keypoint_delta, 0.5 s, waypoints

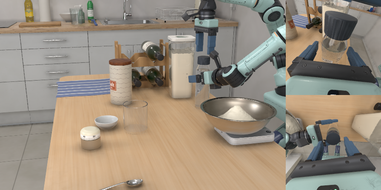R 247 236 1372, 0 100 0, -43 0 90, 67. L 242 355 1383, -35 26 90, 93 0 36, 94. Camera 481, 0 29 96, 100 1 0

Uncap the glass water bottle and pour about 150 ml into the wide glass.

R496518499 L497501502484500495514500506
